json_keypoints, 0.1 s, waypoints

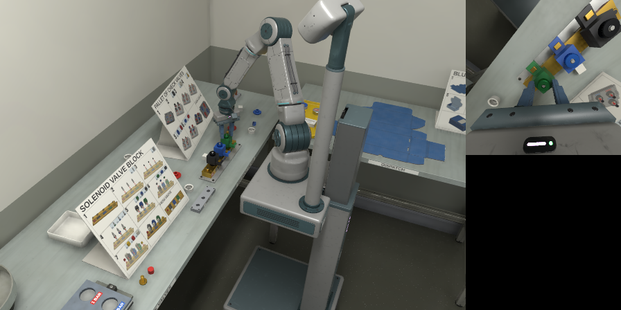R 408 -166 103, 0 0 -100, 61 79 -1, 36. Base. Camera -262 1230 1148, 33 -73 -60, -91 -42 1
{"arm": {"points": [408.6, -165.7, 223.4, 391.4, -188.3, 103.6, 425.3, -144.3, 103.3]}, "base": [0.0, 0.0, 0.000]}

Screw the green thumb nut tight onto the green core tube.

{"arm": {"points": [408.6, -166.6, 222.7, 400.8, -193.3, 102.7, 417.0, -140.2, 102.7]}, "base": [0.2, 0.0, 0.000]}
